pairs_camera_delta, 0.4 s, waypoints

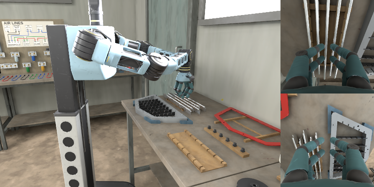R 244 9 1119, 2 96 29, -95 11 -29, 13, tips 19 -15 131, 19 14 131, -19 14 131, -19 -14 131. L 284 -2 1331, 1 96 29, -94 11 -33, 13, tips 19 14 131, 19 -14 131, -19 -14 131, -19 14 131. Base. Camera 467, -2 -96 -29

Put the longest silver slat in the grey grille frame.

R: position x=+0 y=+0 z=+0 grip=-1 thumb thumb_x=+0 thumb_y=+1 thumb_z=+0 index index_x=+0 index_y=-1 index_z=+0 middle middle_x=+0 middle_y=+0 middle_z=+0 ring ring_x=+0 ring_y=+0 ring_z=+0 | L: position x=+5 y=+39 z=+11 rotation rx=+0.1 ry=+2.7 rz=+0.3 grip=-1 thumb thumb_x=+0 thumb_y=+0 thumb_z=+0 index index_x=+0 index_y=+0 index_z=+0 middle middle_x=+0 middle_y=+1 middle_z=+0 ring ring_x=+0 ring_y=+0 ring_z=+0 | base forward=+0 left=+0 turn_left=+0.0
